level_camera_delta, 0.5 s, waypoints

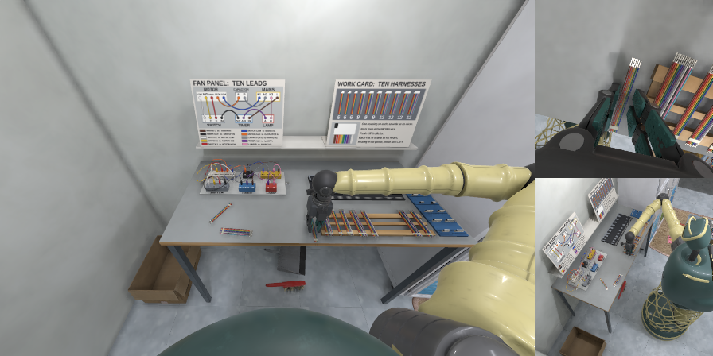R 191 619 435, 0 100 0, 100 0 0, 24. Base. Head -18 40. Camera 637, 0 64 77, 100 0 0

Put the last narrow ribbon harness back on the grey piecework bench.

R499504500500501500490 B500500500
